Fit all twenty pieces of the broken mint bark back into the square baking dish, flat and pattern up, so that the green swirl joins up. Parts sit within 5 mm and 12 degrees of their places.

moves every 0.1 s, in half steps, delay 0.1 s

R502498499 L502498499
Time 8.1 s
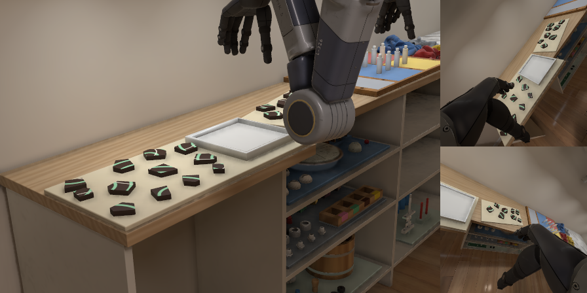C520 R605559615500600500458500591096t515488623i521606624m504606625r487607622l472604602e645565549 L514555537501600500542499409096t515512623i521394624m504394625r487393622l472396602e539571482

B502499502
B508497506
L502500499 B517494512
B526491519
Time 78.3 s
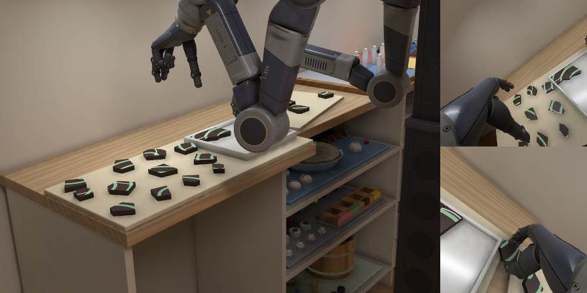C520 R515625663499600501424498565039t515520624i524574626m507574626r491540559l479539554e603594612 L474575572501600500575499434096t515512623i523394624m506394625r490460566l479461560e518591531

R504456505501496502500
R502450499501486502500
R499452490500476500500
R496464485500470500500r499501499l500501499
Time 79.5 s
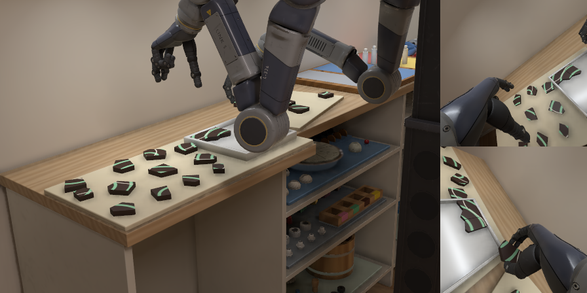C520 R511610655498600501401497514039t515520624i524574626m507574626r490543556l478542551e598592619 L474575572501600500575499434096t515512623i523394624m506394625r490460566l479461560e518591531

R492496481500468500500
R490496479500468500500
R490498479500468500500
R492498481500468500500
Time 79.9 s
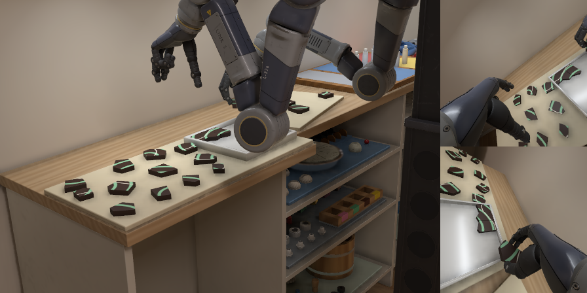C520 R508609651497600500401498489039t515520624i524574626m507574626r490543556l478542551e595591623 L474575572501600500575499434096t515512623i523394624m506394625r490460566l479461560e518591531

R492500481500468500500
R490500479498468501500
R491502477498468501500
R491502477500468500500
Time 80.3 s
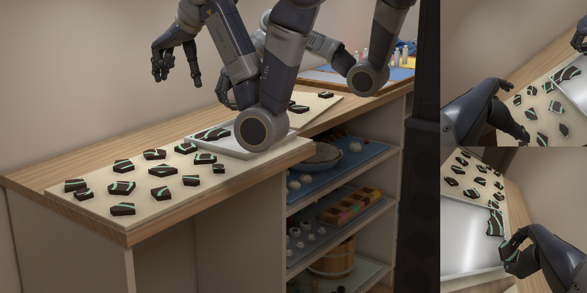C520 R506609647497600499407497465039t515520624i524574626m507574626r490543556l478542551e592589627 L474575572501600500575499434096t515512623i523394624m506394625r490460566l479461560e518591531

R492502478500468500500
R492504478500468500500
R490506479500466500500
R490510479500466500500
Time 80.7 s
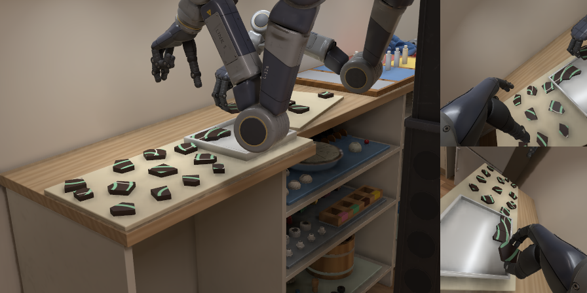C520 R504611642498600499418498442039t515520624i524574626m507574626r490543556l478542551e588586630 L474575572501600500575499434096t515512623i523394624m506394625r490460566l479461560e518591531

R492516481498470501500
R494528484498476501500
R497538490500484500500
R499530496500492500500
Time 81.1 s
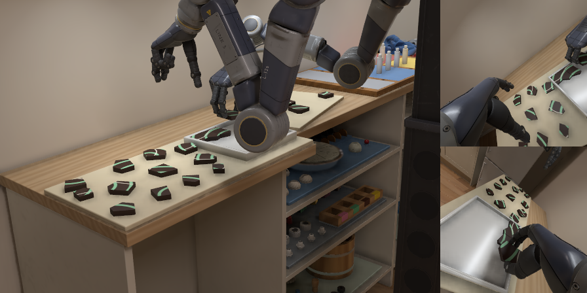C520 R501616638498600498432497426039t515520624i524574626m507574626r490543556l478542551e585585632 L474575572501600500575499434096t515512623i523394624m506394625r490460566l479461560e518591531

R502518499
hold
hold
hold
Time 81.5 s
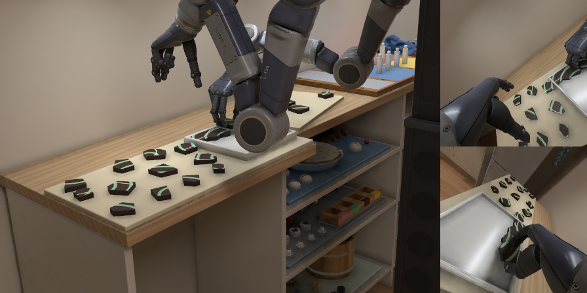C520 R501620638498600498434497425039t515520624i524574626m507574626r490543556l478542551e585585632 L474575572501600500575499434096t515512623i523394624m506394625r490460566l479461560e518591531

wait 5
R502500499
hold
R503502497
R503504497
hold
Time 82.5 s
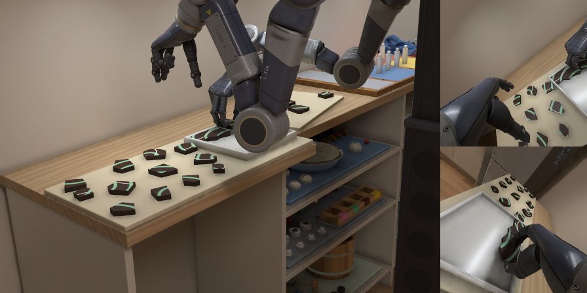C520 R501620638498600498434497425039t515520624i524574626m507574626r490543556l478542551e585585632 L474575572501600500575499434096t515512623i523394624m506394625r490460566l479461560e518591531

R502502499
R502502499
hold
R500498497
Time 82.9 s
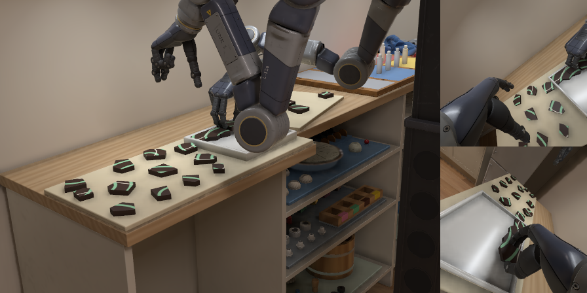C520 R501621638498600498434497425039t515520624i524574626m507574626r490543556l478542551e585585631 L474575572501600500575499434096t515512623i523394624m506394625r490460566l479461560e518591531

R499498496
R499498496
hold
R500500497
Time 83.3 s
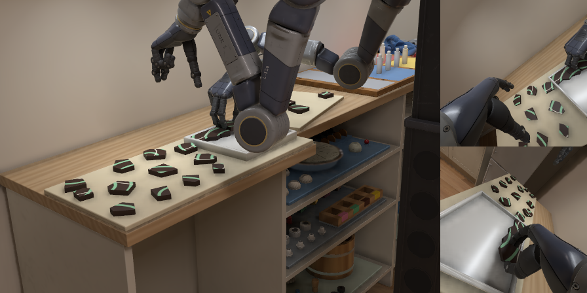C520 R501621637498600498434497425039t515520624i524574626m507574626r490543556l478542551e585585631 L474575572501600500575499434096t515512623i523394624m506394625r490460566l479461560e518591531

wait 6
R503498500
hold
R503498503500502500500
hold
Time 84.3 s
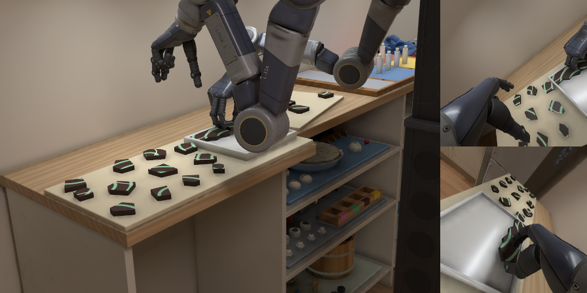C520 R501621637498600498434497425039t515520624i524574626m507574626r490543556l478542551e585585631 L474575572501600500575499434096t515512623i523394624m506394625r490460566l479461560e518591531

hold
Rt501506499
Rt500502500i500499500m500499500
Rt500499500i500501500m500501500
Rt500498500i500502500m500502500
Rt500497500i500504500m500504500
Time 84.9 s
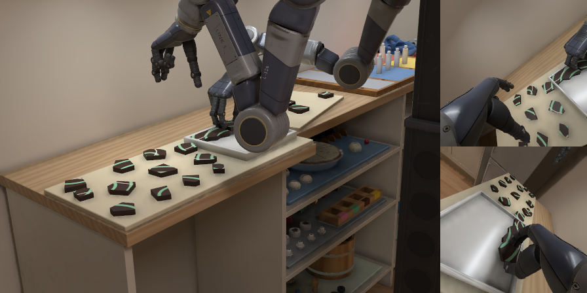C520 R501621638498600498433497426041t515519624i524575626m507574626r490543556l478542551e585585631 L474575572501600500575499434096t515512623i523394624m506394625r490460566l479461560e518591531

Rt500496500i500505500m500505500
Rr500499502l500500503
Ri500502500r500498506l501498505
Rr500498504l501498506
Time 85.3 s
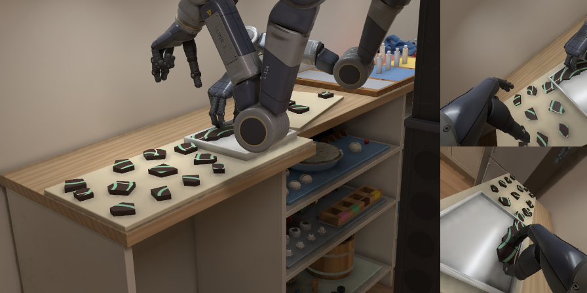C520 R501621638498600498433497426050t515515624i524580626m507579626r490543557l478542553e585585631 L474575572501600500575499434096t515512623i523394624m506394625r490460566l479461560e518591531

Rr500498506l500499503
Rr500499505l500500502
Rl500500502
hold
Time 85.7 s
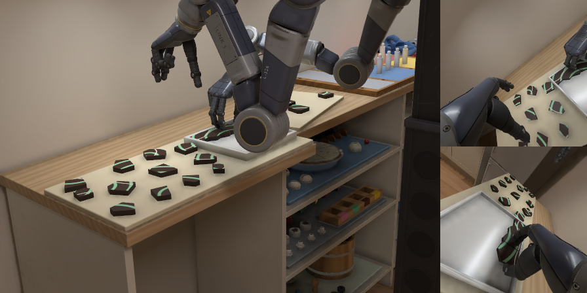C520 R501621638498600498433497426050t515514624i524580626m507580626r490540564l478540557e585585631 L474575572501600500575499434096t515512623i523394624m506394625r490460566l479461560e518591531

Ri499500500r500500501
Rl500499501
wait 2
R503492500 L499502498
R504482502 L496504498500502500500
R510470512 L492512496
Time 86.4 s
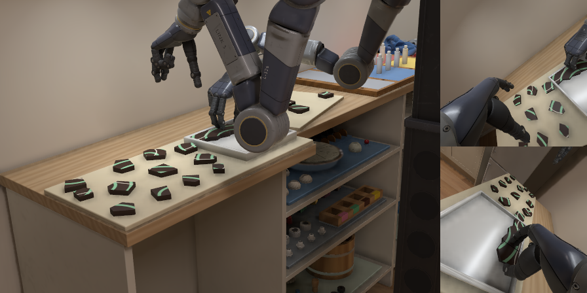C520 R501620638498600498433497426050t515514624i523580626m507580626r490540566l478539559e585585632 L474575572501600500575499433096t515512623i523394624m506394625r490460566l479461560e518591530

R521462527500502500500 L488520495501502502500i500502501
R532468544 L486530496501504502500t500495501i500504501m500503500r500499499l500500499
R539478556500502500500t500499500i500501500m499501500 L486538496t500497501i500504501r500499500l500499500
R544486565502502499500 L488542495500502500500t500496501m500505500l500499500
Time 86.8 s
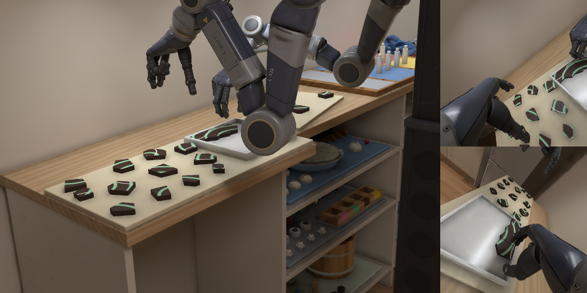C520 R506613645498600498432497426050t515514624i523580626m507580626r490540566l478539559e587584635 L470581571501600501573500432096t515510624i523398625m506395625r490460566l479461559e525593528

R549490566502502499500t500498500i500502500m500502500 L488544495501502502500t500492502i500503501m500503501
R550494568500504500500t500498500 L488544495501502502500t500496500i501503500m500503500l500501500
R550494571t500497500i500502500m500502500 L489544493t500496501i500502500l500501500
R552494574502502499500 L490546495500502503500t500488502i500506501m500507500r500500498l500500498
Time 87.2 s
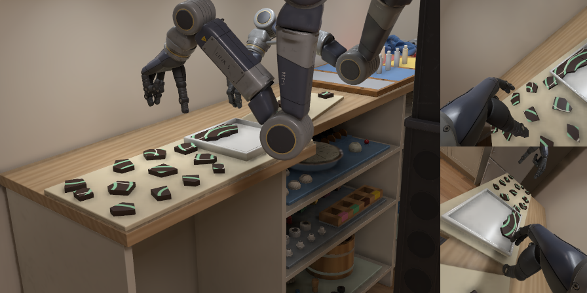C520 R516611660498600498431497428054t515513624i523581626m506582626r490540566l478539559e590583639 L467591570501600501572500430088t515503625i524402626m506400626r490459566l479461560e533594526

R552494574502502499500t500497500i500502500m500502500 L490546498500504503500t500497500i500503500m500505500r500501500l501500500
R552498571502504499500t500498500 L490544498t500501499m500505500
R550500571t500498500i500502500m500502500 L492542496500502500500t500501498i500504499m500505500l500500501
R550502571500502500500 L493542495t500495499i500507499
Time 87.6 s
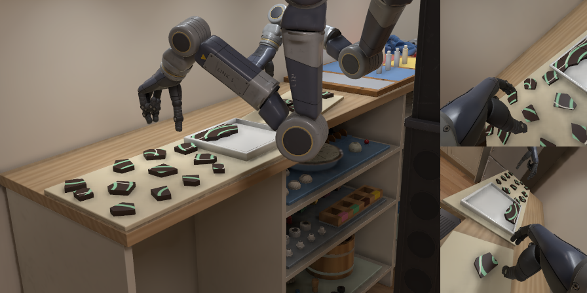C520 R528611677498600499429498430059t515510624i523583626m506583626r490540566l478539559e593580645 L465601570500600501570500429079t515500625i523405626m506406625r490460566l479461559e539594525

R550502571500502500500t500498500i500503500m500503500e515476540 L494544492501502502500t500491500m501505500
R550502568502504499500e517474538 L494544492501502502500t500497500i500504500m501505500
R551504567 L496544495500502500500t500497500i500506500m500505500
R547512562502502499500 L496544498500502500500t500498500m500505500
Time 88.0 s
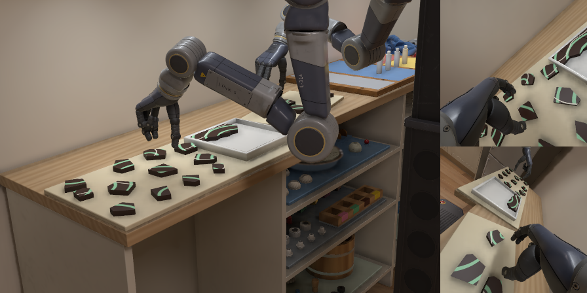C520 R539612693498600499428498431063t515508624i523586626m506586626r490540566l478539559e596575653 L463611569500600501569501428066t515493625i523413625m507412626r490460566l478461560e544594524

R543520553 L497544497501502502500m500505500
R530530538502502499500 L497536497501502502500t500497500
R517536523 L499528498t500497500
R508530509 L499520498500502500500t500501500i500501500
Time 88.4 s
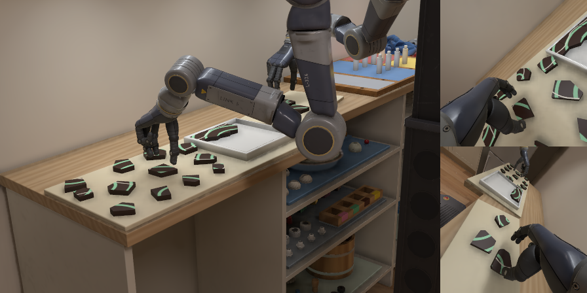C520 R547618703499600499427498432064t515508624i523586626m506587626r490540566l478539559e597570658 L462620569500600501568501427058t515491625i523418625m507417626r490460566l478461560e547594524

R503518500 L500510497t500496499i500504500m500504499r500499499l501500499
R500506497501500502500 L500504497t500498500i500501500m500501500r500499500l501500500
Lt500496500i500501500m500502500
Lt500501500i500498500m500498500r500500501
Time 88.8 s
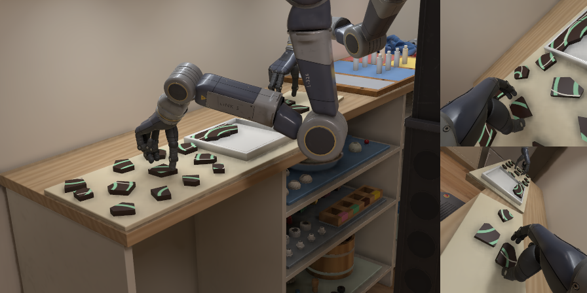C520 R547621704499600499427498432064t515508624i523586626m506587626r490540566l478539559e597570658 L462622568500600501568501426053t515488624i523420625m507420625r490460566l479461559e548594524

L502498499t500501500
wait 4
L500498497
R499500496
hold
R500498497
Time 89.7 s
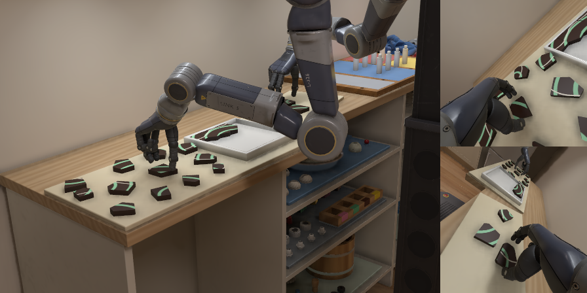C520 R547621704499600499427498432064t515508624i523586626m506587626r490540566l478539559e597571657 L462622568500600501568501426055t515488625i523418625m507418625r490460566l479461560e547594524

hold
hold
L499504496
L496510495501500502500
L497514497
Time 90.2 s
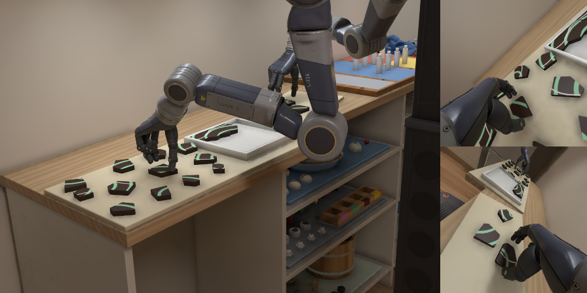C520 R547621704499600499427498432064t515508624i523586626m506587626r490540566l478539559e597571657 L461623568500600502568501426055t515488625i523418625m507418625r490460566l479461560e548594524

L499516496
L500514497
L500510497
hold
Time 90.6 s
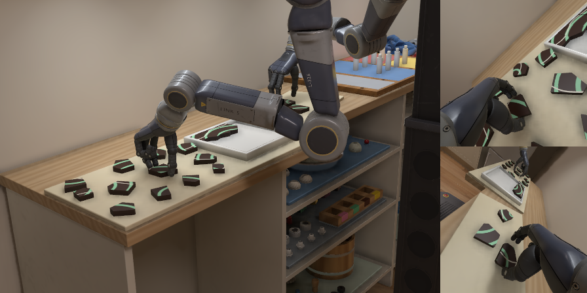C520 R547621704499600499427498432064t515508624i523586626m506587626r490540566l478539559e597571657 L461626568500600502568502426055t515488625i523418625m507418625r490460566l479461560e548594524

hold
Lt500496500i500504500m500504500
Lt500495500i500505500m500505500
Lt500495500i500505500m500505500
Lt500496500i500505500m500505500
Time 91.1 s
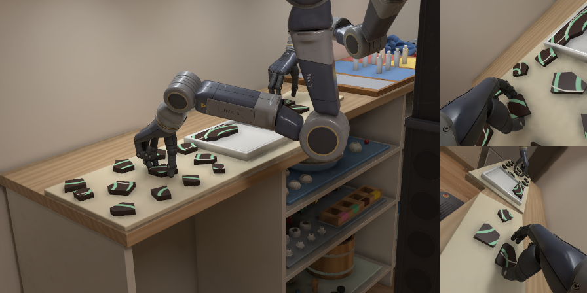C520 R547621704499600499427498432064t515508624i523586626m506587626r490540566l478539559e597571657 L461626568500600502568502426048t515485625i523422625m507422625r490460566l479461560e548594524

Lt500496500i500505500m500505500
Lt500501500i501500500m500505500
Lt500498500i500501500m500501500
Lt500493499i500502500m500501499r500500498l500500499
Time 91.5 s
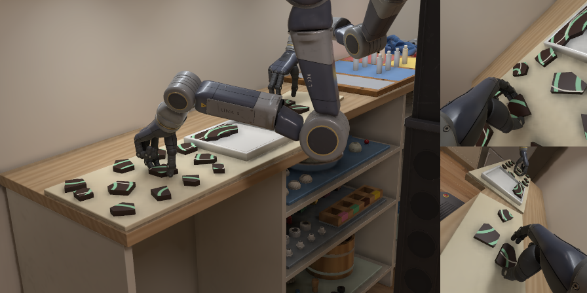C520 R547621704499600499427498432064t515508624i523586626m506587626r490540566l478539559e597571657 L461626568500600502568502426045t515485625i524425625m507426625r490460566l479461560e548594524

Lt500489498i499504499m500502499r500500497l500500497
hold
Li500505499m500505499r500500497l501500497
Lr500500497
Lt501492499l501499498
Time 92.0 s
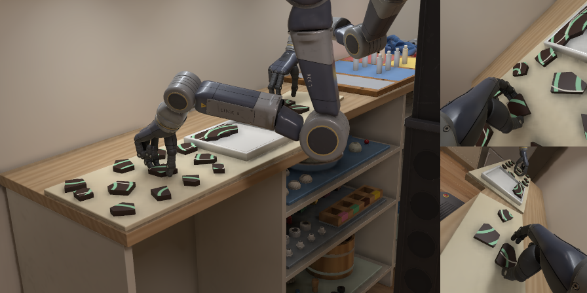C520 R547621704499600499427498432064t515508624i523586626m506587626r490540566l478539559e597571657 L461626568500600502568502426042t515483624i524425625m507425625r491460562l480461556e548594524

Lr500500497l500500498
hold
Lr499500497l500500498
L502492499
L503482500
L504468505r500499498l500499499
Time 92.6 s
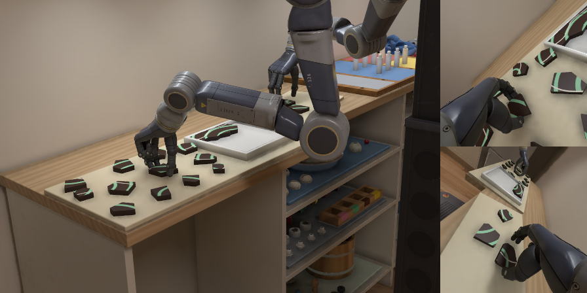C520 R547621704499600499427498432064t515508624i523586626m506587626r490540566l478539559e597571657 L461625568500600502568502426042t515483624i524425625m507426625r490460558l479460553e548594524

L508456512
L519454531500498500500
L530460548r500498499l500499499
L539472561500498500500
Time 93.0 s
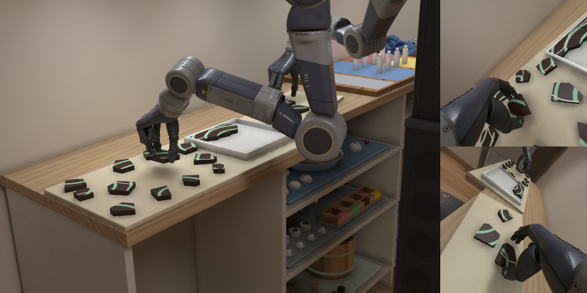C520 R547621704499600499427499432064t515508624i523586626m506587626r490540566l478539559e597571657 L464616573499600502568502427042t515483624i524425625m507426625r490459557l478459552e546594523

L543480569
L542484572500498500500
L544486573502496499500
L545490575502496499500
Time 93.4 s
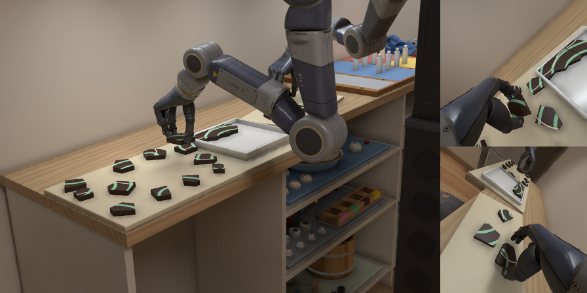C520 R547621704499600499427498432064t515508624i523586626m506587626r490540566l478539559e597571657 L473612589499600502569502428042t515483624i524425625m507426625r490458556l478458551e543594522

L548492575
L548494578500498500500
L546494579500496500500
L546494576
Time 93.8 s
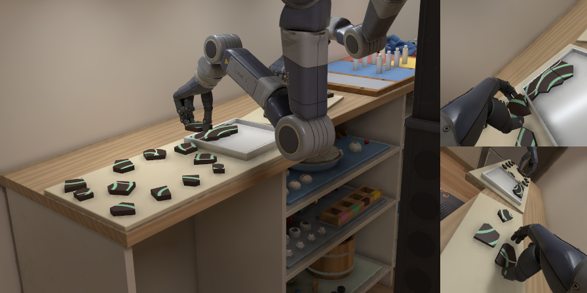C520 R547621704499600499427498432064t515508624i523586626m506587626r490540566l478539559e597571657 L484611606500600501571501430042t515483624i524425625m507426625r490458556l478458551e534594526

L548496575502496499500
L546498576
L545500577500498500500e450486553
L542502574500498500500e454484557
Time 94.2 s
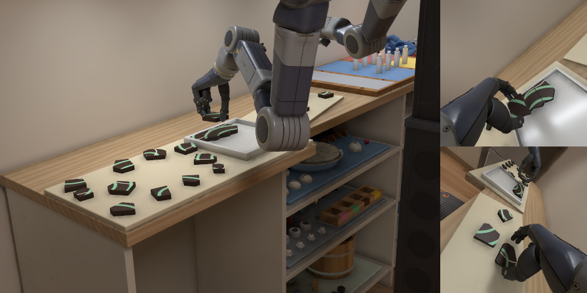C520 R547621704499600499427498432064t515508624i523586626m506587626r490540566l478539559e597571657 L494610624500600501573501432042t515483624i524425625m507426625r490458556l478458551e524592536

L540504571503496500500e465482558
L541508567
L538516560502498499500
L529528546
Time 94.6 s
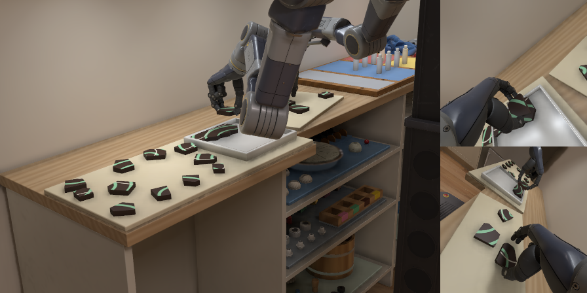C520 R547621704499600499427498432064t515508624i523586626m506587626r490540566l478539559e597571657 L503612640500600502574501433042t515483624i524425625m507426625r490458556l478458551e519588548

L520536530
L509530513
L503520503
hold
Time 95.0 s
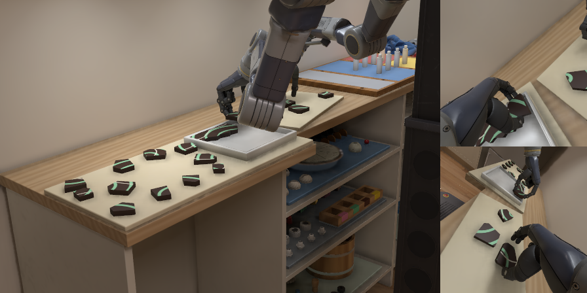C520 R547621704499600499427498432064t515508624i523586626m506587626r490540566l478539559e597571657 L507619646500600502575501434042t515483624i524425625m507426625r490458556l478458551e519587551

hold
hold
hold
L499500496500498500500
hold
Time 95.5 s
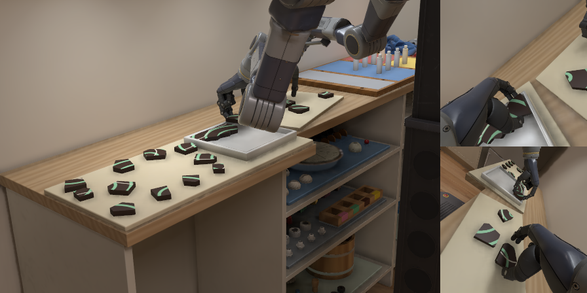C520 R547621704499600499427498432064t515508624i523586626m506587626r490540566l478539559e597571657 L507620646500600502575501434042t515483624i524425625m507426625r490458556l478458551e519587551

L500498497
hold
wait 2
L499500498500504500500
L497500500
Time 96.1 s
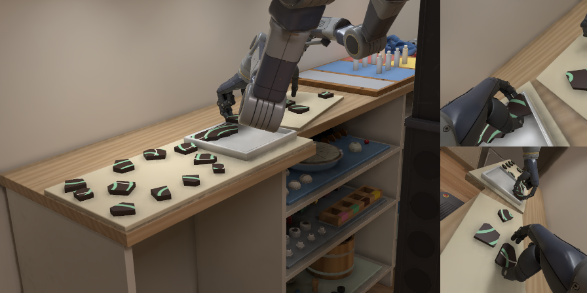C520 R547621704499600499427498432064t515508624i523586626m506587626r490540566l478539559e597571657 L507620646500600502575501434042t515483624i524425625m507426625r490458556l478458551e519587551

L499502498500504500500
hold
L500502497500502500500
hold
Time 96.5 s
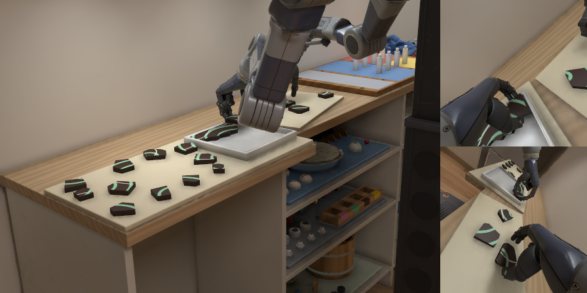C520 R547621704499600499427498432064t515508624i523586626m506587626r490540566l478539559e597571657 L506620647500600502573501432042t515483624i524425625m507426625r490458556l478458551e519587551

hold
L502500499
hold
L499500498
